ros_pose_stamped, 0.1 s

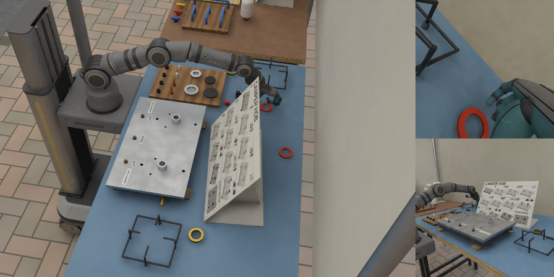R 716 71 1, 0 0 -100, 100 0 0, 36, tips 13 6 95, 13 73 97, 5 37 62. Base. Camera 657 -1205 1229, -9 65 -76, 99 17 3
pose: {position: {x: 0.7160, y: 0.0706, z: 0.0015}, orientation: {x: 0.707, y: 0.707, z: 0.001, w: 0.000}}
gripper: {position: 0.0365}
thumb: {thumb_x: 0.0126, thumb_y: 0.0060, thumb_z: 0.0954}
index: {index_x: 0.0129, index_y: 0.0733, index_z: 0.0968}
middle: {middle_x: 0.0051, middle_y: 0.0368, middle_z: 0.0623}
base: {forward: 0.0000, left: 0.0000, turn_left: 0.000}

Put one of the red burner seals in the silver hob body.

pose: {position: {x: 0.7143, y: 0.0689, z: -0.0001}, orientation: {x: 0.707, y: 0.707, z: 0.001, w: 0.000}}
gripper: {position: 0.0418}
thumb: {thumb_x: 0.0127, thumb_y: 0.0023, thumb_z: 0.0984}
index: {index_x: 0.0129, index_y: 0.0766, index_z: 0.1003}
middle: {middle_x: 0.0051, middle_y: 0.0368, middle_z: 0.0629}
